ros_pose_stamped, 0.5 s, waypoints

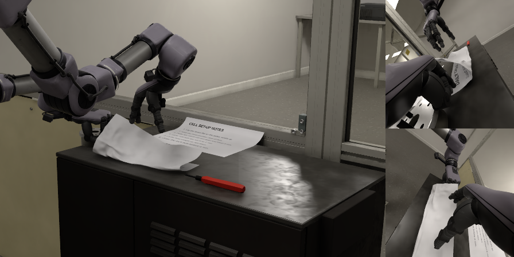R 591 -89 107, 0 2 -100, 21 98 2, 96, tips 15 -12 123, 26 106 124, 5 106 126, -11 40 66, -27 38 60. L 597 66 12, 16 -44 -88, -30 83 -47, 0, tips 21 -44 80, 20 -48 125, 5 -43 74, -11 -40 66, -27 -38 60. Base. Camera -605 -1195 515, 76 60 -25, 63 -78 1
right_pose: {position: {x: 0.5905, y: -0.0887, z: 0.1072}, orientation: {x: -0.106, y: -0.994, z: -0.009, w: 0.000}}
right_gripper: {position: 0.0960}
right_thumb: {thumb_x: 0.0153, thumb_y: -0.0124, thumb_z: 0.1227}
right_index: {index_x: 0.0259, index_y: 0.1056, index_z: 0.1244}
right_middle: {middle_x: 0.0050, middle_y: 0.1057, middle_z: 0.1258}
right_ring: {ring_x: -0.0113, ring_y: 0.0400, ring_z: 0.0657}
right_little: {little_x: -0.0271, little_y: 0.0378, little_z: 0.0596}
left_pose: {position: {x: 0.5973, y: 0.0658, z: 0.0117}, orientation: {x: -0.168, y: 0.955, z: -0.239, w: 0.041}}
left_gripper: {position: 0.0000}
left_thumb: {thumb_x: 0.0207, thumb_y: -0.0440, thumb_z: 0.0802}
left_index: {index_x: 0.0204, index_y: -0.0477, index_z: 0.1248}
left_middle: {middle_x: 0.0050, middle_y: -0.0432, middle_z: 0.0743}
left_ring: {ring_x: -0.0113, ring_y: -0.0399, ring_z: 0.0663}
left_little: {little_x: -0.0271, little_y: -0.0378, little_z: 0.0599}
base: {forward: 0.0000, left: 0.0000, turn_left: 0.000}

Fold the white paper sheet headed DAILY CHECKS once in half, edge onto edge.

right_pose: {position: {x: 0.5903, y: -0.0889, z: 0.1071}, orientation: {x: -0.106, y: -0.994, z: -0.010, w: 0.001}}
right_thumb: {thumb_x: 0.0151, thumb_y: -0.0118, thumb_z: 0.1237}
right_index: {index_x: 0.0259, index_y: 0.1052, index_z: 0.1246}
right_middle: {middle_x: 0.0050, middle_y: 0.1053, middle_z: 0.1255}
right_ring: {ring_x: -0.0112, ring_y: 0.0400, ring_z: 0.0657}
right_little: {little_x: -0.0270, little_y: 0.0374, little_z: 0.0600}
left_pose: {position: {x: 0.6023, y: 0.0428, z: 0.0107}, orientation: {x: -0.168, y: 0.955, z: -0.239, w: 0.042}}
left_thumb: {thumb_x: 0.0206, thumb_y: -0.0440, thumb_z: 0.0802}
left_index: {index_x: 0.0205, index_y: -0.0478, index_z: 0.1238}
left_middle: {middle_x: 0.0050, middle_y: -0.0432, middle_z: 0.0742}
left_ring: {ring_x: -0.0112, ring_y: -0.0399, ring_z: 0.0662}
left_little: {little_x: -0.0268, little_y: -0.0378, little_z: 0.0598}
base: {forward: -0.0053, left: 0.0221, turn_left: 0.000}
